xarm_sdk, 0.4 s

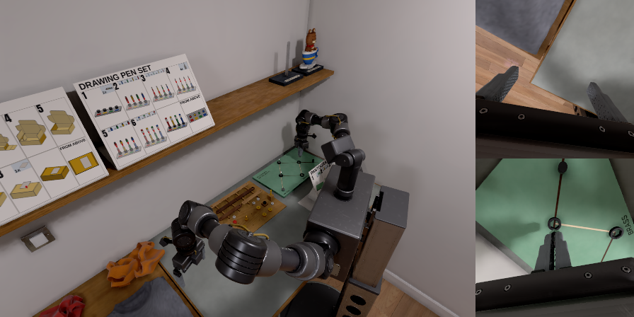R 420 -694 97, 0 0 -100, -76 65 0, 4. L 447 448 310, 0 0 -100, 0 -100 0, 110. Base. Camera 7 826 1201, 42 -69 -59, -87 -49 -4
right.set_servo_cartesian([420.3, -693.6, 97.1, -180.0, 0.0, -130.6])
right.set_gripper_position(32)
left.set_servo_cartesian([446.6, 447.9, 310.3, 180.0, 0.0, 0.0])
left.set_gripper_position(850)
base.move(0.0, 0.0, 0.0)

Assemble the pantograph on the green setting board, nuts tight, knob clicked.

right.set_servo_cartesian([420.7, -694.2, 89.9, -179.8, -0.1, -130.6])
right.set_gripper_position(1)
left.set_servo_cartesian([446.6, 448.4, 310.1, 180.0, 0.0, 0.0])
base.move(-0.1, 0.0, 0.0)
